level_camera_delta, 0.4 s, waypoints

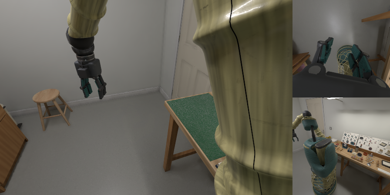R -227 334 509, 0 100 0, 99 0 -16, 56. Base. Head -26 35. Camera 568, 0 58 81, 100 0 0

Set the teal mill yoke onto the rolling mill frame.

R500500500 B597500500 E500500
